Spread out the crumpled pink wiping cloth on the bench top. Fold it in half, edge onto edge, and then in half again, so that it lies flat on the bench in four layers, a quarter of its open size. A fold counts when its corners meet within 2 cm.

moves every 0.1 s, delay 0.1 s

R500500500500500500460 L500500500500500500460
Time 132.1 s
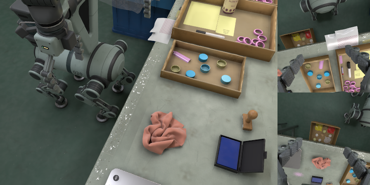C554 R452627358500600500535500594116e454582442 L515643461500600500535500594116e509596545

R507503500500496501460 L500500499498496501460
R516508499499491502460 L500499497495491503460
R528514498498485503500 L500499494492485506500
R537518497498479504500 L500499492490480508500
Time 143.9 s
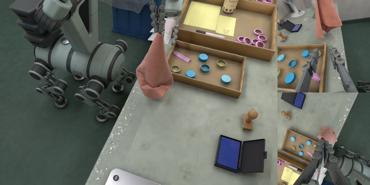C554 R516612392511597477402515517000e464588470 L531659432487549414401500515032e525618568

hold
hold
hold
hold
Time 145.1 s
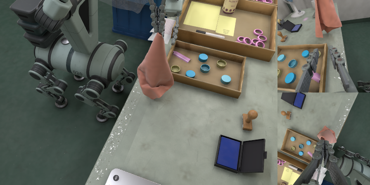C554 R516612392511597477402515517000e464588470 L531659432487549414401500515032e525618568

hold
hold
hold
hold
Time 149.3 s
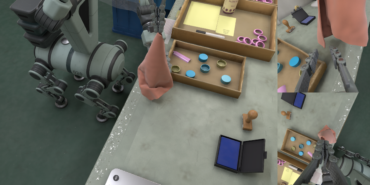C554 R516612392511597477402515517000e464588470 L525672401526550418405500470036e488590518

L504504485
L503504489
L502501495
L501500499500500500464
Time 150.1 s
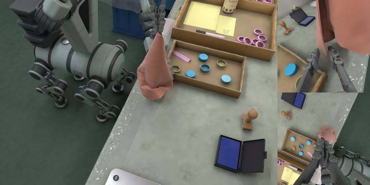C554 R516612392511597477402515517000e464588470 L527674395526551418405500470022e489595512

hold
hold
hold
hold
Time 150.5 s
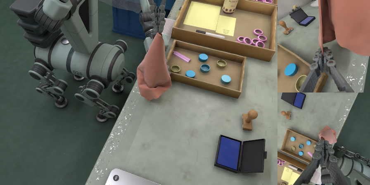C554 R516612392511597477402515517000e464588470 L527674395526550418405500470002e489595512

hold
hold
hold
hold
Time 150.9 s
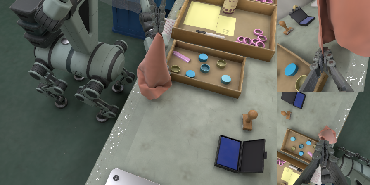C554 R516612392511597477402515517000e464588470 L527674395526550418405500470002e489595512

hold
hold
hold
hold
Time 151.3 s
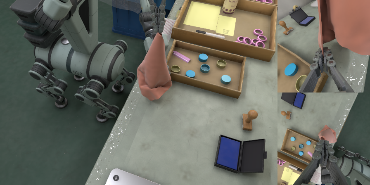C554 R516612392511597477402515517000e464588470 L527674395526550418405500470002e489595512

hold
hold
hold
hold
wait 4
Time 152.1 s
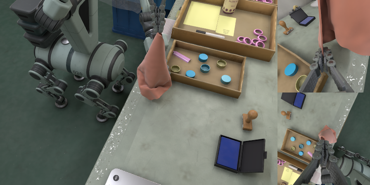C554 R516612392511597477402515517000e464588470 L527674395526550418405500470002e489595512

hold
hold
hold
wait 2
R495496496499492502500 L497495501501502500500
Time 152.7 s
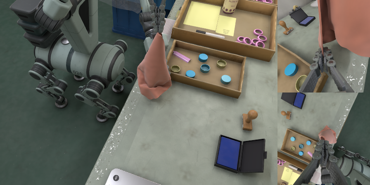C554 R516612392511597477402515517000e464588470 L527674395526550418405500470002e489595512

R489492490498483505500 L493488502503503500500
R482489484497474507500e486488487 L489481504505505500500
R477488479496466509500 L486478505506507500500
R475489475496464510500 L486476505507507500500
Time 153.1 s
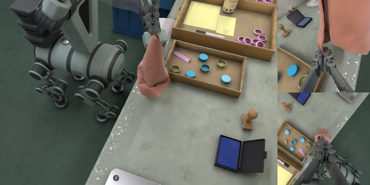C554 R509608385510597476403504478000e459584464 L522667397520556420403501477002e490592518

R475492473496463510500 L486476504507507500500
R475495472496464509500 L486477503506507500500
R485498483498478506500 L491486502504505500500
hold
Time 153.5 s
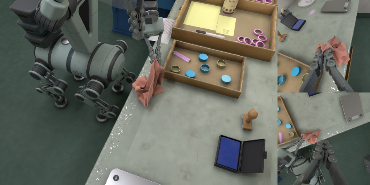C554 R499605375509597476424491436000e454580457 L517658398513563424401504486002e491589523

L501501500
hold
hold
R500500500
hold
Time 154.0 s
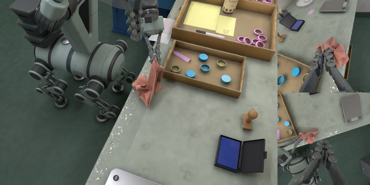C554 R500605375509597476424491436000e454580457 L517658398513563424401503486002e492590523

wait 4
R497504495502493499534 L500495500
R493508489504486497500 L500490499
R488513483506480496500e488495481 L499485498
R486515481507475495500e491498475 L499482499
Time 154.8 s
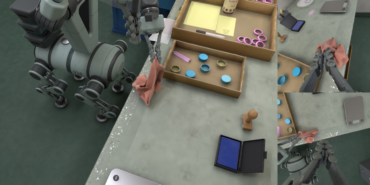C554 R497608372514597482434496425002e450578452 L517655398512563424401503486002e491589524

R485516479508473494500e489499468 L499480499
R484516479508473494500 L499479498501501500500
R485517479508472495500 L499477497502503500500
R486518481507473495500 L499475498502505501500
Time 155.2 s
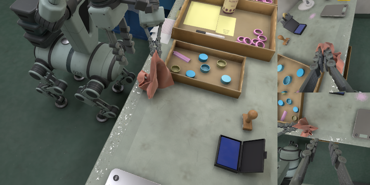C554 R492614363525597499465508407034e446578440 L517647397512564424401503487002e490588525

R488522484506474492500e485508465 L498473498503505501500
R491526489504475488500e488507474 L498472498503505501500
R494534496502477485500e491503486 L498471497503505501500
R498540502501479482500e492500493 L498472497502505501500
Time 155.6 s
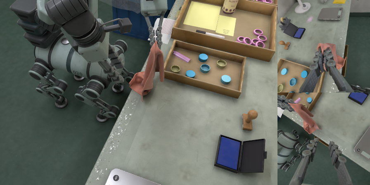C554 R486624356533592520507519402034e440581423 L516635397506567426400503494002e492589524

R499541505501480480500e495503491 L498472498502505501500
R499543505501480479500e498508485 L497472497503505501500
R500543504500480480500e497512478 L498473497503505501500
R499541505500480481500e490514472 L498474497503504500500
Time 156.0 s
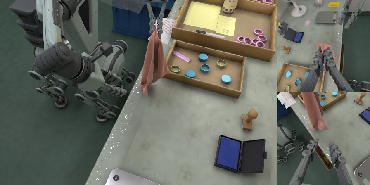C554 R486642358550579536543514411034e437583418 L515622396499571429400501502002e492592520

R499533505500484484500e488513473 L498478498502503500500
R499523503500489488500 L498484498501503500500
R500512502500494494500 L500492499
hold
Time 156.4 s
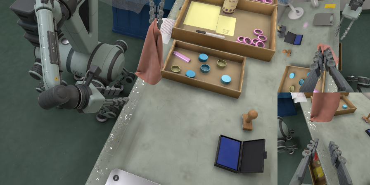C554 R486658360558564550566500425034e433589406 L514612395495573432400500508002e489596512

hold
L501499501
hold
hold
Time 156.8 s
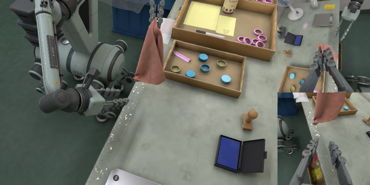C554 R486658360558564551566500425034e433589406 L514612395495573432400500508002e489596512

hold
hold
hold
hold
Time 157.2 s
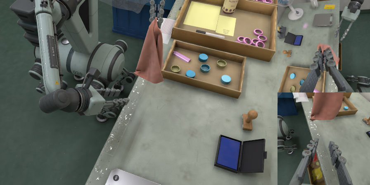C554 R486658360558564551566500425034e433589407 L514612395495573432400500508002e489596512

hold
hold
hold
hold
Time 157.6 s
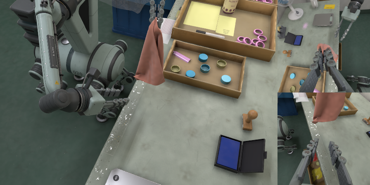C554 R486658360558564551566500425034e433589407 L514612395495573432400500508002e489596512

hold
hold
hold
hold
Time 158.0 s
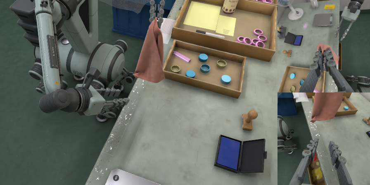C554 R486658360558564551566500425034e433589407 L514612395495573432400500508002e489596512

hold
hold
hold
hold
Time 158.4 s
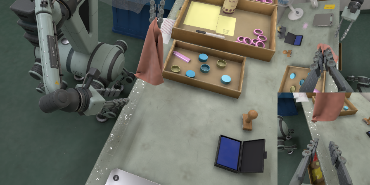C554 R486658360558564551566500425034e433589407 L514612395495573432400500508002e489596512

hold
hold
hold
hold
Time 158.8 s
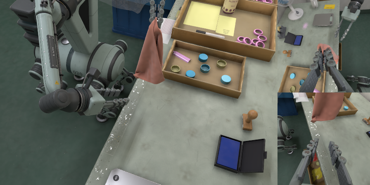C554 R486658360558564551566500425034e433589407 L514612395495573432400500508002e489596512

hold
hold
hold
hold
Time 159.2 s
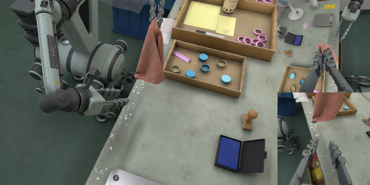C554 R486658360558564551566500425034e433589407 L514612395495573432400500508002e489596512

hold
hold
hold
hold
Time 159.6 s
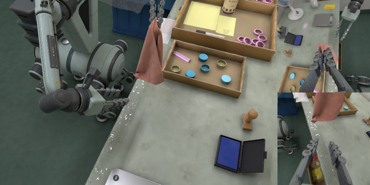C554 R486658360558564551566500425034e433589407 L514612395495573432400500508002e489596512

hold
hold
hold
hold
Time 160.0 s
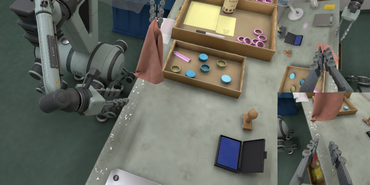C554 R486658360558564551566500425034e433589407 L514612395495573432400500508002e489596512

hold
hold
hold
hold
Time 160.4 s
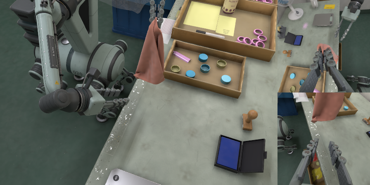C554 R486658360558564551566500425034e433589407 L514612395495573432400500508002e489596512

hold
hold
hold
hold
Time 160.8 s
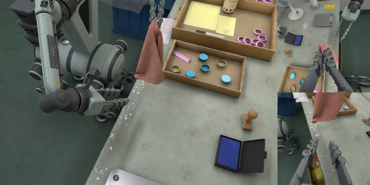C554 R486658360558564551566500425034e433589407 L514612395495573432400500508002e489596512

hold
hold
hold
hold
hold
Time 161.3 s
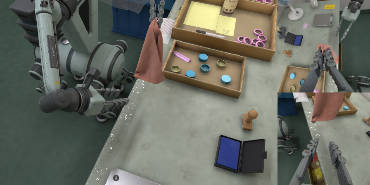C554 R486658360558564551566500425034e433589407 L514612395495573432400500508002e489596512

hold
hold
hold
hold
